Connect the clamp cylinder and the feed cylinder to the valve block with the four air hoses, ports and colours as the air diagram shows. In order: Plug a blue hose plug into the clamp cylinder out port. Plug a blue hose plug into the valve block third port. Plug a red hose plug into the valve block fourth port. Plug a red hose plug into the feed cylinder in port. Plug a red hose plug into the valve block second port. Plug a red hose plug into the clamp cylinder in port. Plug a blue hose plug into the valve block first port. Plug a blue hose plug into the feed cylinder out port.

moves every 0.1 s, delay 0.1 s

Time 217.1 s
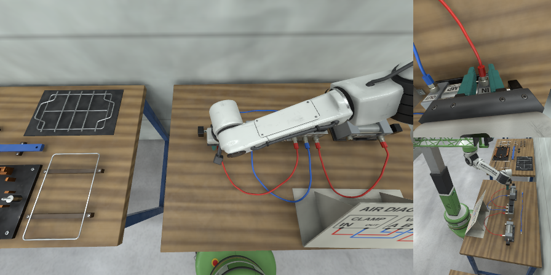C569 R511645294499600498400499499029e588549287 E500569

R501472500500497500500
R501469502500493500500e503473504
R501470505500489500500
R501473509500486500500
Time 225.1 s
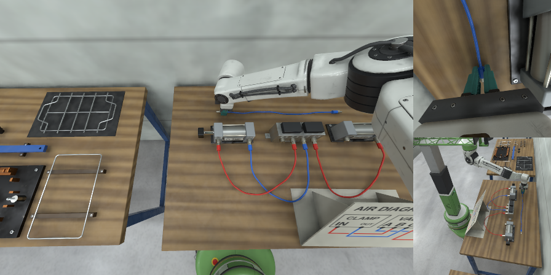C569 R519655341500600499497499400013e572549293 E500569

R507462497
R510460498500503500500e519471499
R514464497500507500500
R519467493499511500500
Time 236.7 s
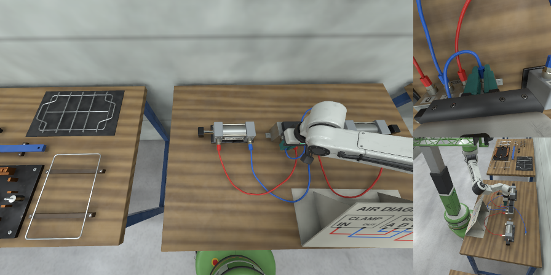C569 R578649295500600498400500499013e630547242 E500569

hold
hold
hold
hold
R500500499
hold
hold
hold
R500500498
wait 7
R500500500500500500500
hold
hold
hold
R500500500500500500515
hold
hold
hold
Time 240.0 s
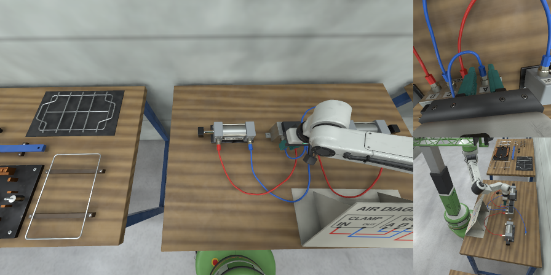C569 R578644294499600499400499499028e631545241 E500569

R500467500499505500500
R500468502500509500500e504480498
R502472504500514500500
R504474507500516500500
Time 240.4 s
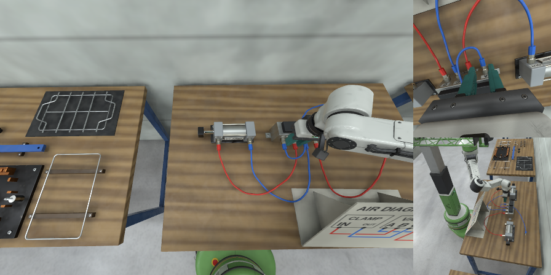C569 R578631294499600498400500509028e633537240 E500569

R505476510500516500500
R505478513500516500500
R506480516500516500500
R508482519500516500500e499490505
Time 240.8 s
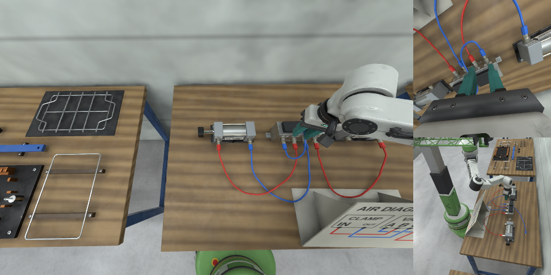C569 R580621299499600499405500532028e634532239 E500569

R510484520500516500500
R511486522500515500500
R511488523501515500500
R510492523501513500500
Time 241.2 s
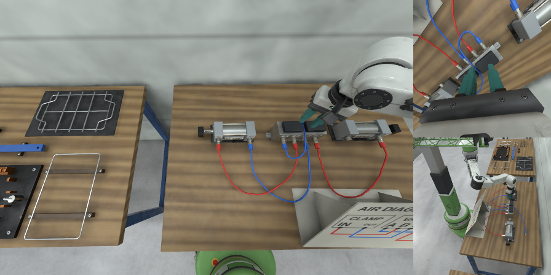C569 R585614308499600499415499553028e633529241 E500569

R509495519500511500500
R506498513500507500500e497498508
R503499508500504500500
R501499503
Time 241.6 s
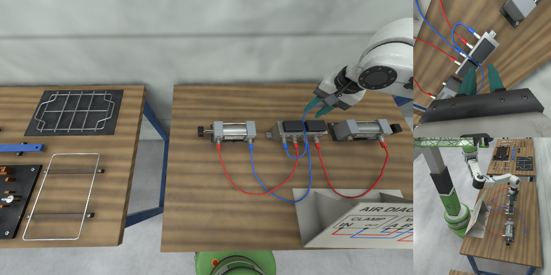C569 R588611315499600500423499564028e632526245 E500569

hold
hold
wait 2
B500498500
B500491500
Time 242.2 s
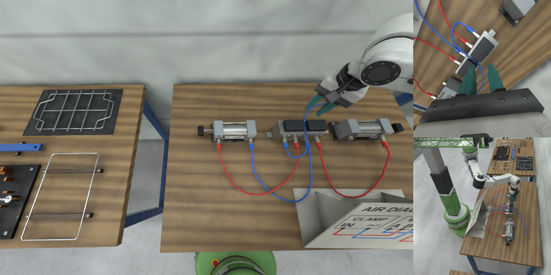C569 R588610315499600500424499565028e632526245 E500569

B500481500
B500471500
B500463500
B500457500
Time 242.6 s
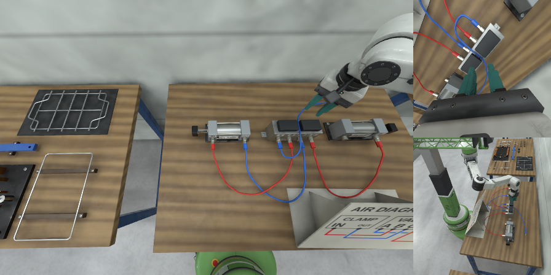C569 R588610315499600500424499565028e632526245 E500569

B500452500
B500449500
B500448500
B500449500
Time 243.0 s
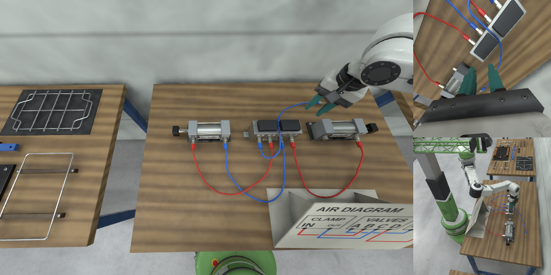C569 R588610315499600500424499565028e631526245 E500569

B500453500
B500458499
B500466499
B500475500
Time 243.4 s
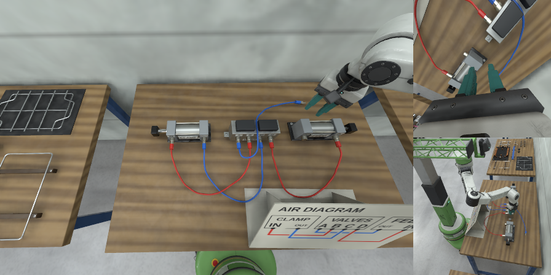C569 R588610315499600500424499565028e632526245 E500569

B500484500
hold
hold
hold
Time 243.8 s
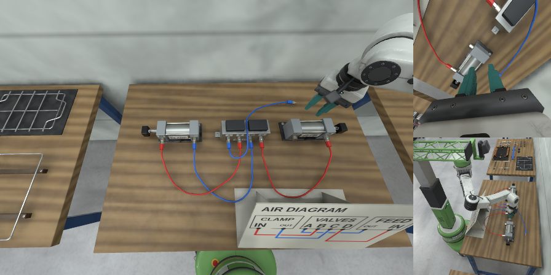C569 R588611315498600500424499565028e631526245 E500569

hold
hold
hold
R501500502500501500500 B500500500
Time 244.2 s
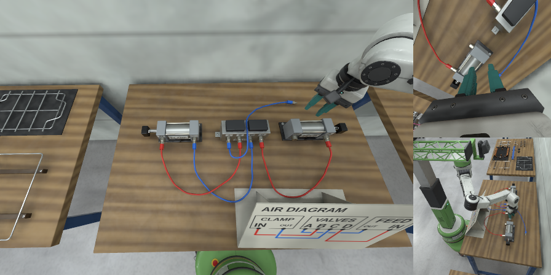C569 R588610315499600500424499565028e632526245 E500569

R502500505500503500500
R504500510500505500500
R506500515500507500500
R509502519500511500500
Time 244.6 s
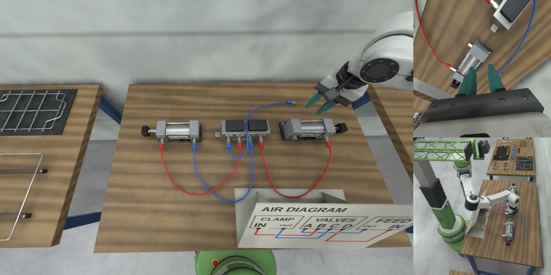C569 R589611318499600500426499568028e631526246 E500569

R511504522500513500500
R511506525500515499500
R511508526500516499504e490506517
R509510526501517500500
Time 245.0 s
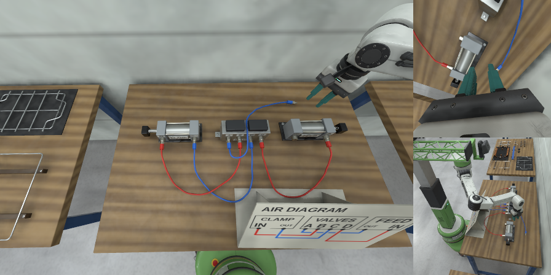C569 R593612327499600499440500580028e628529252 E500569

R509512525501517500500
R509513522501517499500
R508514521500517499497
R506515520500517499500
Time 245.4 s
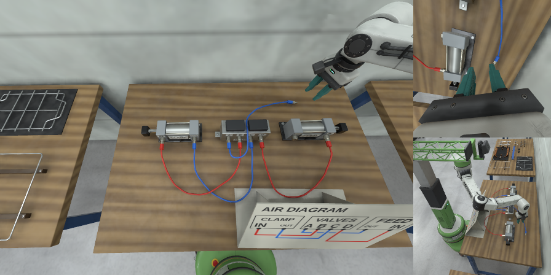C569 R597617337499600500461499592032e624533258 E500569

R505517519500516500500e487511515
R503517517501516500500
R502518516501517499500
R500519515501516499500
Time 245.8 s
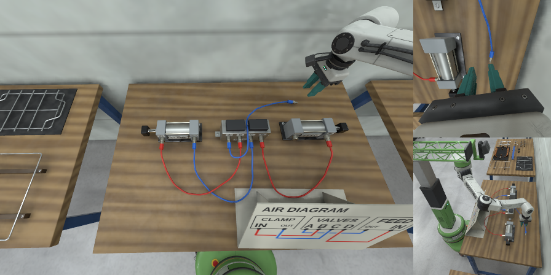C569 R600623345499600500485500599029e618538265 E500569

R500520513500514500500
R500519509500511500500
R500516507501509500500
R501511505501507500500e492505505
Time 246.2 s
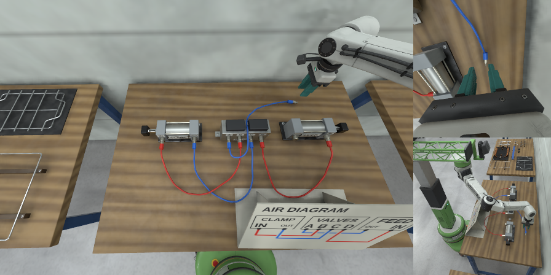C569 R600632350500600500505500600029e612545270 E500569

R500507503500504500500
R500503501
hold
hold
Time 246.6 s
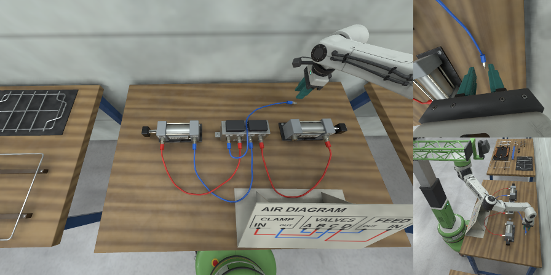C569 R600637352500600500512500599029e610548272 E500569

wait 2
R500501500
R500504500
R500508500500501500500
R500512500
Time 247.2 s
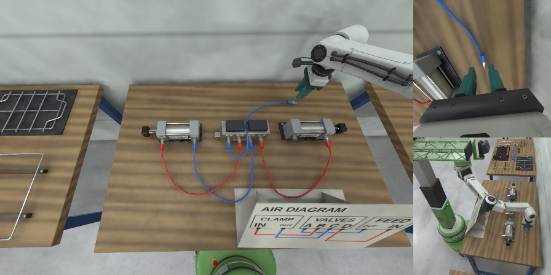C569 R600638352500600500512500599029e609548272 E500569

R500516500
R500520500501501500500
R501522500
R501521499500501499500
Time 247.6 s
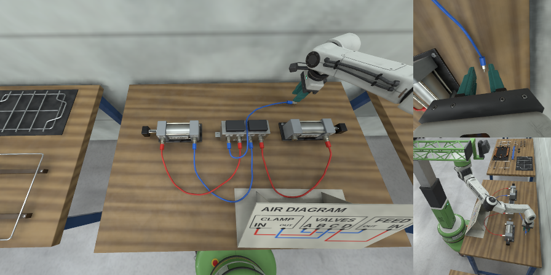C569 R600644352500600501513499599029e607553272 E500569

R501517500500501499500
R500514500
R501509500500501500500
R500505500e498500502
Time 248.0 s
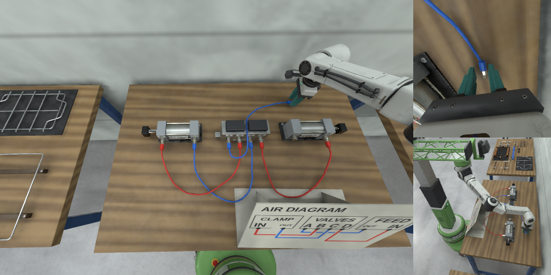C569 R601652352500600501515499599029e603558273 E500569

hold
hold
hold
hold
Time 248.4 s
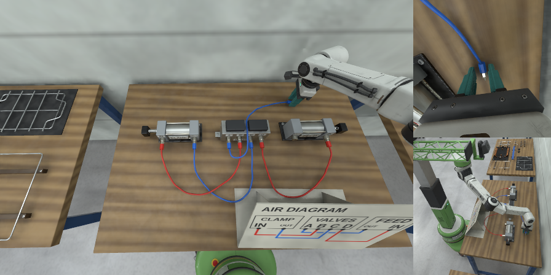C569 R601653352500600501515499599029e603557274 E500569

R500501500
R500503500
R500504500
R500504500
R500503500
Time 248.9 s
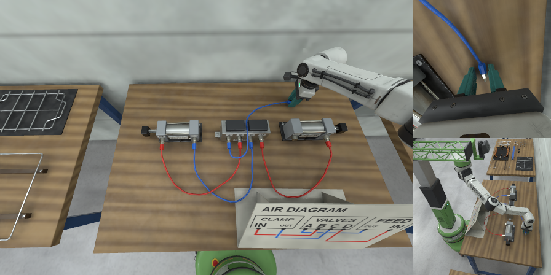C569 R601654352500600501515499599029e602558274 E500569

R500502500
R501501500
R501501500
hold
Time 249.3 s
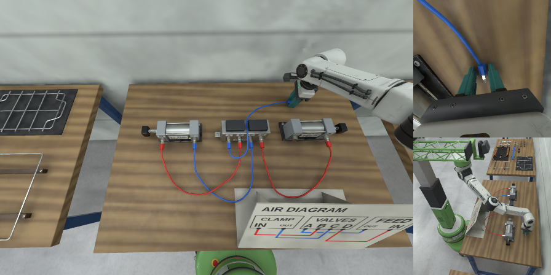C569 R601655352500600501515499599029e601559274 E500569

hold
R500500500
hold
hold
R500499500500500500470
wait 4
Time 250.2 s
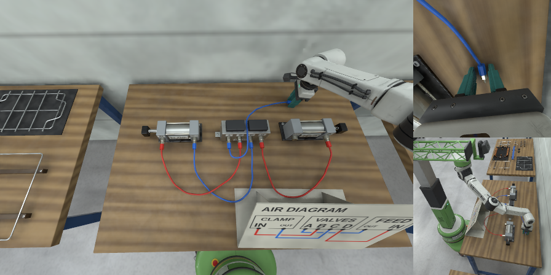C569 R601655352500600501515499599028e601559274 E500569

hold
hold
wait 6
R501500500
hold
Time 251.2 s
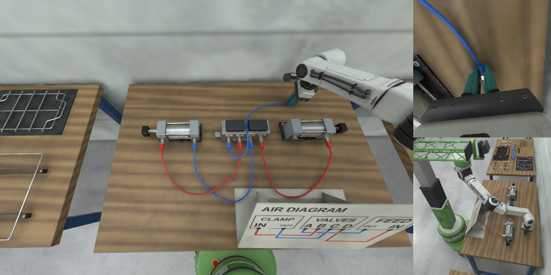C569 R601655352500600501515499599013e601559274 E500569

hold
hold
R499497499
R498492498
R497484497
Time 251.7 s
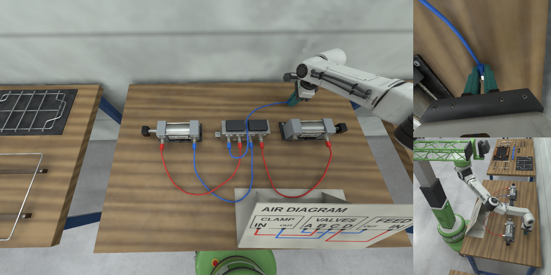C569 R601655352500600501515499599013e601559274 E500569

R495477496
R494469495e519479492
R493463493
R493460490500497501500
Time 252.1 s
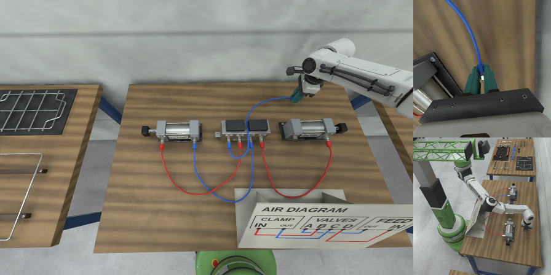C569 R599644350501600501515499599013e608553272 E500569

R492461489500494501500e518475489
R490462488500490500500
R487462488499486500500
R487463487499485500500
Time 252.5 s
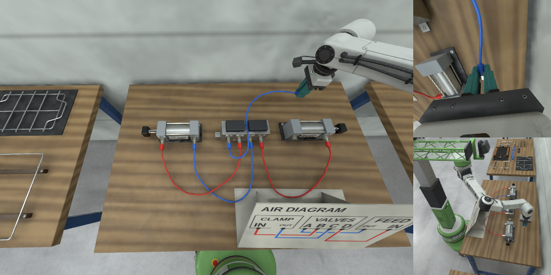C569 R595628346501600502504498600013e616543267 E500569

R488463486499486500500e512475492
R487464485499486501500
R485464484499486501500
R485463485500486500500e507474492
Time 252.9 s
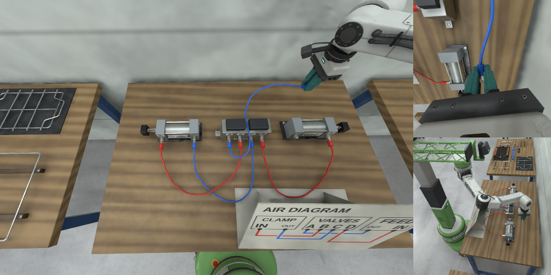C569 R589610340500600501483499599013e621531263 E500569

R485465483500486500500
R485465483500486500500
R485467481499486501500
R485467480499485501500e505477491
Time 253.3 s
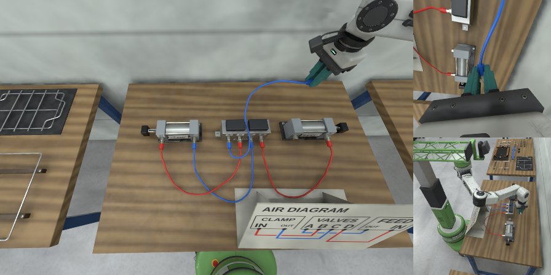C569 R583596333500600501464499593013e624522259 E500569

R486468478499484500500
R487469478500484500500
R487473477500484500500
R489477477499484500500
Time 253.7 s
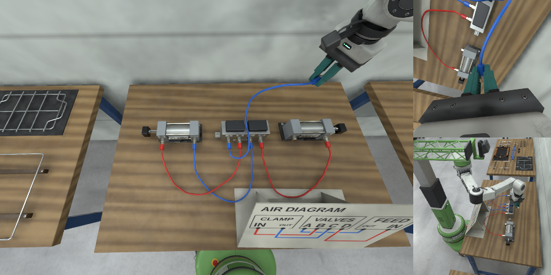C569 R577585324499600501443499582013e626515254 E500569

R491484477499483500500
R494490479499483500500
R497496478500484500500e506495486
R501502478500484501500
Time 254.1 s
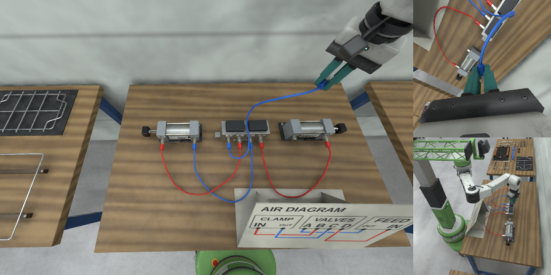C569 R573579315500600500425499566013e628511249 E500569

R504508478500484501500
R507515478499483500500
R509522478499483500500
R511527478500484500500
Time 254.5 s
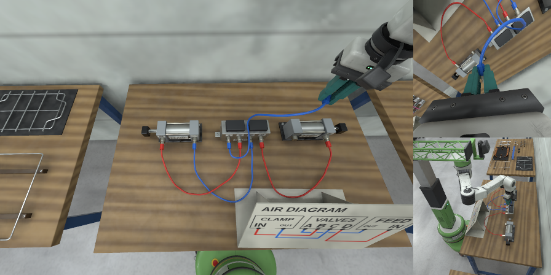C569 R575583305499600500411499546013e632512242 E500569

R512531478500485500500e509516479
R512533480500485500500
R513533482500486500500
R513534482500487500500
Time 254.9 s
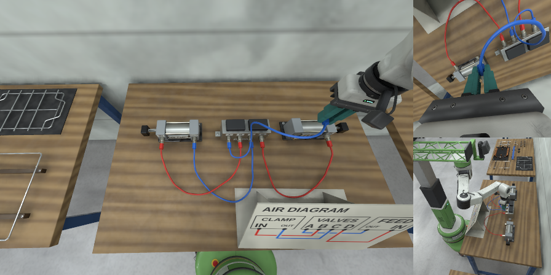C569 R580595297499600500403499525013e636518234 E500569

R513535482500488500500
R512530486500491500500e504514484
R510523489500493499500
R506515493500495500500
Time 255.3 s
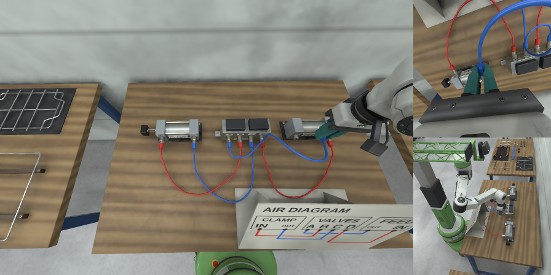C569 R585607290499600499401499510013e638524226 E500569

R504508496500497500500
R502504498
hold
hold
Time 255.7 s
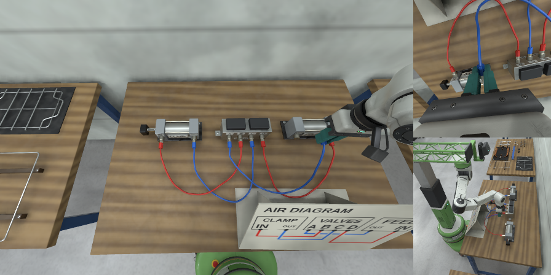C569 R587610288499600499400499506013e638526224 E500569

hold
hold
hold
hold
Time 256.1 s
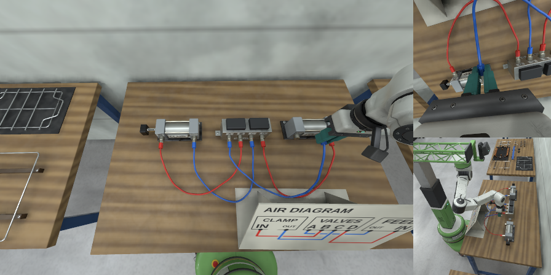C569 R587610288499600499400499506013e638526224 E500569

hold
hold
hold
Re499490503
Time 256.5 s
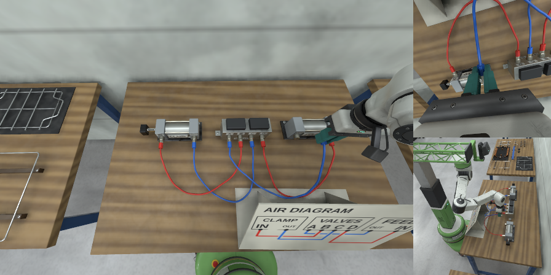C569 R587610288499600499400499506013e638526224 E500569

Re498478507
Re496470510
Re495468512
Re496478509
